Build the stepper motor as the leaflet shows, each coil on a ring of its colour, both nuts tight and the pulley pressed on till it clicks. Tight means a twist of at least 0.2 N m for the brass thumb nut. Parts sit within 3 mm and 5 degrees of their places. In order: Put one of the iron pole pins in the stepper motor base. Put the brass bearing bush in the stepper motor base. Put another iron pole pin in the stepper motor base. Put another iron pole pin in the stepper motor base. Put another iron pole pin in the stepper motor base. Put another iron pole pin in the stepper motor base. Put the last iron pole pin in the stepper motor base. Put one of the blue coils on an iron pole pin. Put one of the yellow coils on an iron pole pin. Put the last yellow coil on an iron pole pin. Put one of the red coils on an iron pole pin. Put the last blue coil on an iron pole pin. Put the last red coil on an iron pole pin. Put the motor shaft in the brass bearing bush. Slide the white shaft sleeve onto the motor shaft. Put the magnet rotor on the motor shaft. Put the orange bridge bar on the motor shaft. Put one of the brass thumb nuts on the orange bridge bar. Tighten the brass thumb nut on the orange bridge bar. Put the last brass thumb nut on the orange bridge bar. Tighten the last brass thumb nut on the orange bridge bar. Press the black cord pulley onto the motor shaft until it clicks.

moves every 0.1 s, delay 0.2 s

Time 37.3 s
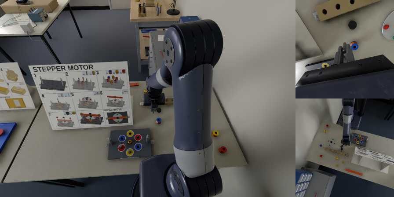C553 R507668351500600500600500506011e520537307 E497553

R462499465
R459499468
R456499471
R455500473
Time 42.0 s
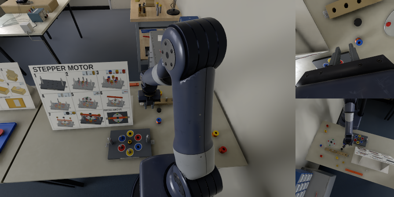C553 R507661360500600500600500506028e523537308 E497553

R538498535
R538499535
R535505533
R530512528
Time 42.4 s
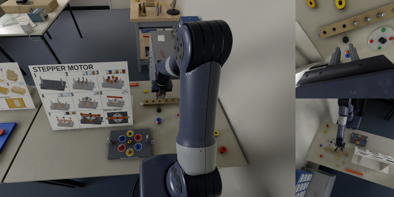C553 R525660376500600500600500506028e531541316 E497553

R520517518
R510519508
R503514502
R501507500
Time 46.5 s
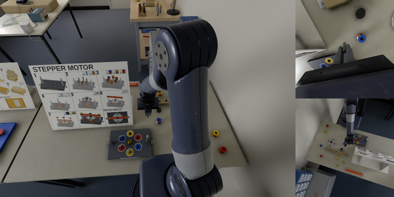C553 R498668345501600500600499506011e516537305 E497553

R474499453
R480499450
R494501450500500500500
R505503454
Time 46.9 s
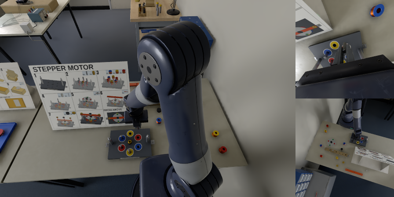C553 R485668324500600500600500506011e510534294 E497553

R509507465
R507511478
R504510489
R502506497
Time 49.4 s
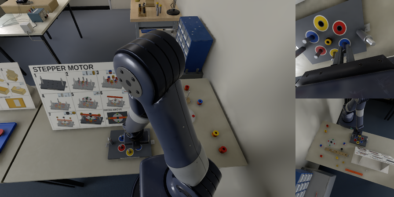C553 R487679308500600500600500506011e501538295 E497553

hold
hold
R501500499500500501510
hold
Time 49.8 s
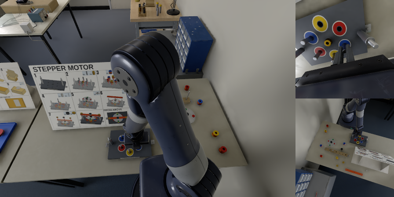C553 R487680308500600500600500506011e500538296 E497553

hold
hold
R501498500
R501489500
R500479502
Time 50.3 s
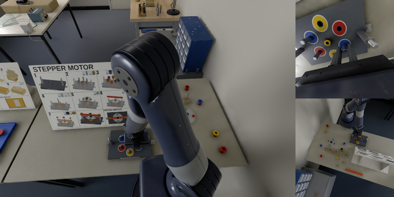C553 R487680308500600500600500506021e500538296 E497553

R499474512
R497475525500500500507
R498483539
R502493547
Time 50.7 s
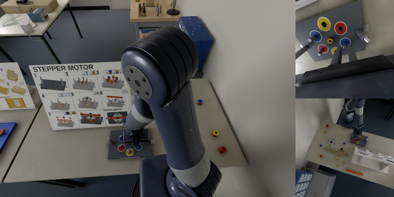C553 R487671312500600500600500506021e509533291 E497553

R512497549
R523497546
R531497542
R535497539
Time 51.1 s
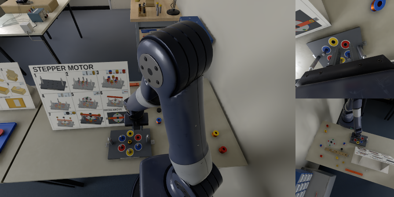C553 R490668331500600499600500506028e514535299 E497553

R537497537
R539497537
R539497537
R539497536
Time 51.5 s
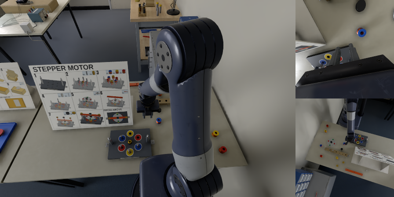C553 R505666348499600500600501506028e522536307 E497553

R539497536
R538497536
R538497536
R538498536
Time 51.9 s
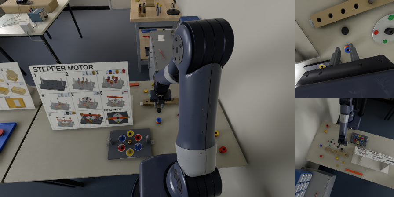C553 R522665364500600500600500506028e530540314 E497553

R536499534
R532502530
R523506522
R515509514
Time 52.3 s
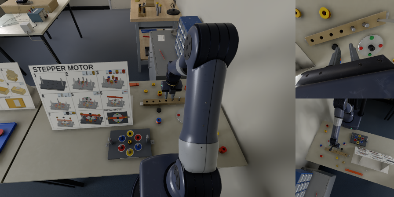C553 R539665379500600500600500506028e538545322 E497553

R508508506
R503505501
hold
R500500499
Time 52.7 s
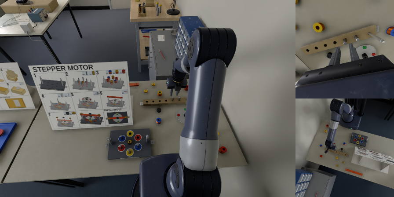C553 R544668385500600500600500506028e540549325 E497553

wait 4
R499499499
hold
hold
hold
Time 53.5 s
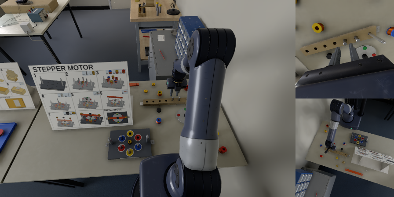C553 R544669385500600500600500506028e540549325 E497553

R502506499
R503513499
R502518500
R501519500
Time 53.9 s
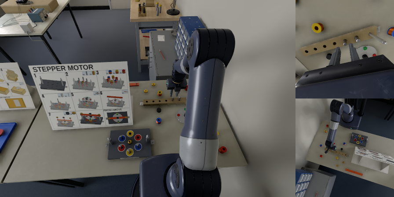C553 R545671385500600500600500506028e540550327 E497553

R501517500
R501513499
R501508499
R500504499
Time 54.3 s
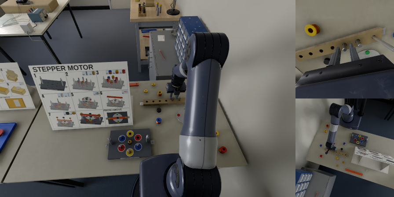C553 R545679385500600500600500506028e540555331 E497553

R500501499
hold
R500499499500501500480
hold
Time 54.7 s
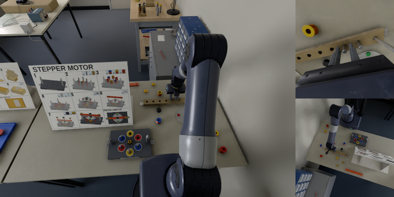C553 R545680385500600500600500506028e541555332 E497553

hold
hold
hold
hold
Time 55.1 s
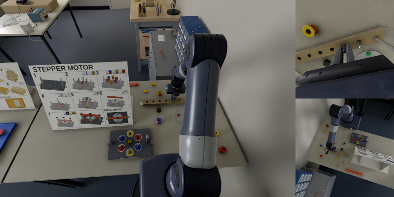C553 R545680385500600500600500505011e540555332 E497553

R501498499
R501489499500500500490
R499478498
R491472491
R482472483
R471482473
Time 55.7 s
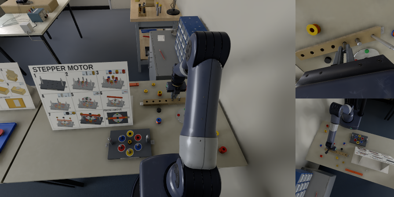C553 R543673383500600500600500505011e539550327 E497553

R463493467
R459499464
R460499464
R461499465
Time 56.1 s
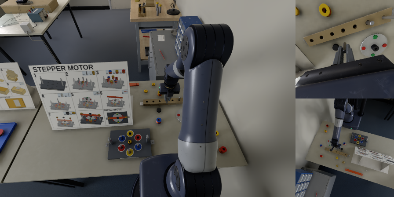C553 R528668371501600500600499505011e531543318 E497553

R460499465
R460499464
R460499465
R460499464
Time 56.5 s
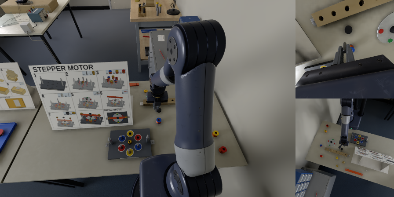C553 R510668356501600500600499505011e522539310 E497553

R460499464
R461499465
R460500466
R462502467
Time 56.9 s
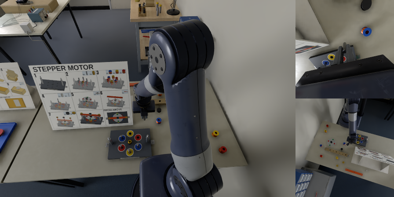C553 R492668341500600500600500505011e513536303 E497553

R466504470
R474507477
R484510486
R493509494
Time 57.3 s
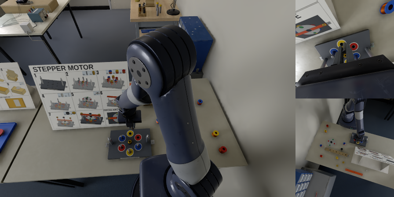C553 R477670328500600500600500505011e505537298 E497553

R498506498500500500500
hold
hold
hold
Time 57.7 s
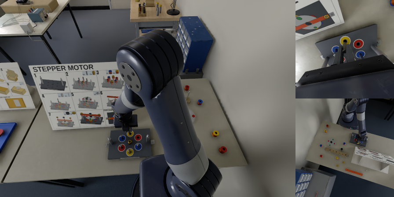C553 R475673327500600500600500505011e502539298 E497553

hold
hold
R502499500
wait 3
R502504500
R503509500
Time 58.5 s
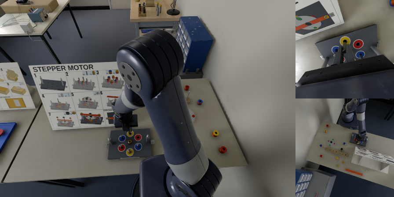C553 R475673327500600500600500505011e502539298 E497553

R502510500
R501508500
R501508500
R501510500
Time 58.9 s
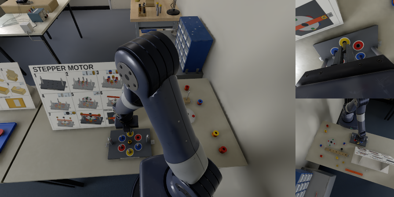C553 R475676327500600500600500505011e500541301 E497553

R501508500
R501504500
hold
hold
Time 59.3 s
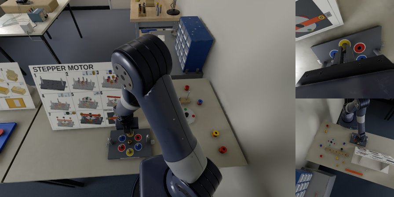C553 R475680327500600500600500505011e498543303 E497553

hold
R501500500500500500510
hold
hold
R501499499
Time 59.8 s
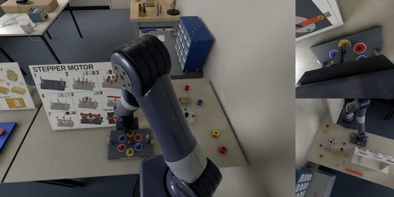C553 R475680327500600500600500505019e497543303 E497553

R501493499
R501484499
R507477503
R516473511
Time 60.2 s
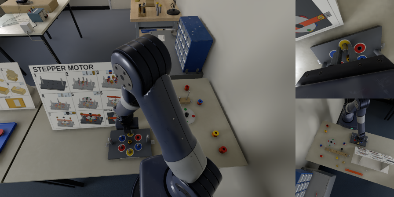C553 R475678327500600500600500505021e499541301 E497553

R527477520500500500507
R536488526
R541495530
R542498531
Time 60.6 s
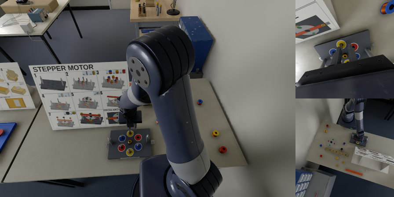C553 R484669333500600500600500505028e510536300 E497553

R543498531
R543497531
R542497532501500500500
R542498531
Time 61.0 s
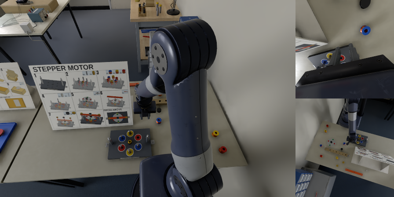C553 R502667346500600499600500505028e520536306 E497553

R543498532
R542497532
R543497532
R542497531
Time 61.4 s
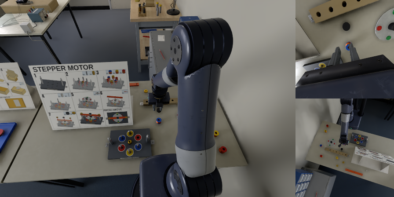C553 R521666360500600500600500505028e529539312 E497553

R543497531500500500500
R542497531
R541499531
R537501528
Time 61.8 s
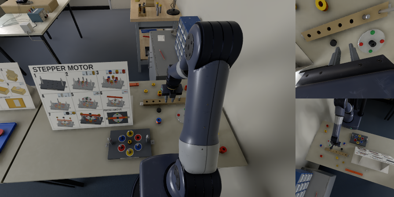C553 R539665373499600500600501505028e539543319 E497553

R531504523
R522508515
R512509508
R504507503
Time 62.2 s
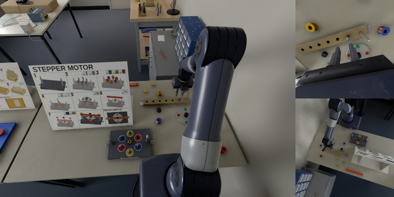C553 R554666384500600499600500505028e545549325 E497553

R501503500
R500501499
hold
hold
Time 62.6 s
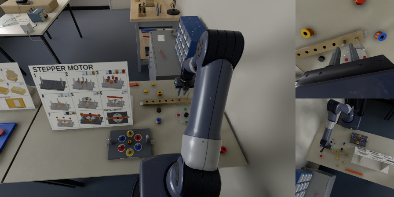C553 R556669386500600500600500505028e546551327 E497553

hold
hold
R499499498
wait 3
R500509498
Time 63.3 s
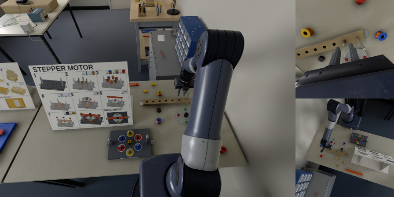C553 R556669386500600500600500505028e546550326 E497553

R499518498
R499522498
R500521498
R501515499
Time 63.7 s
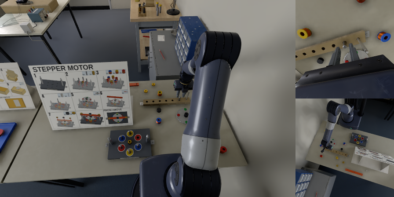C553 R556676385500600500600500505028e546554329 E497553

R500508499
hold
R500500499
R501499499500499500480
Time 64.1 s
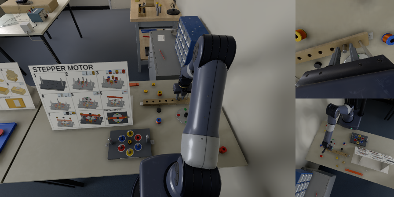C553 R556680385500600500600500505028e547556332 E497553

hold
hold
hold
hold
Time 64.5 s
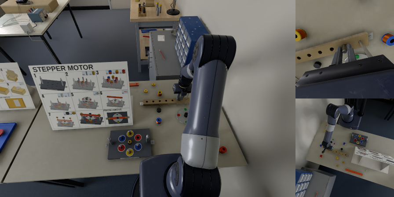C553 R556680385500600500600500506012e547556332 E497553

hold
R500497499
R500488499500500500490
R498478498
R490472490
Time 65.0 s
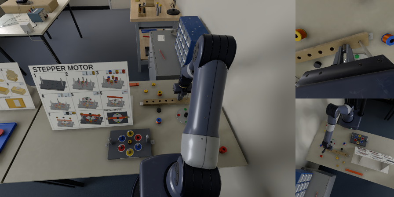C553 R556678385500600500600500506011e547555331 E497553

R481473480
R471483471
R464493464
R460498461
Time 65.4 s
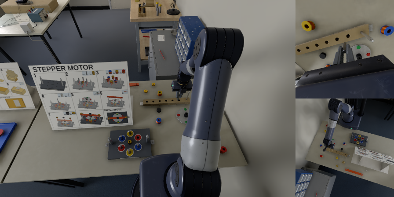C553 R548668378500600500600500506011e542546322 E497553

R461499461
R462500461
R461500460
R461499461
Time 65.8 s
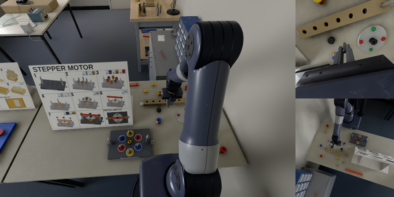C553 R530668362500600500600500506011e533539314 E497553

R461499462
R461499462
R461499461
R461499461
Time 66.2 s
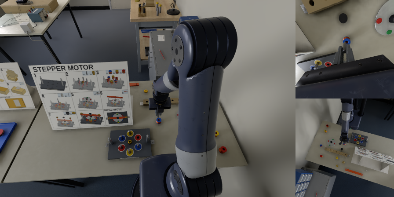C553 R512668345500600500600500506011e524535305 E497553

R462500463
R463501465500501500500
R467504467
R474508474
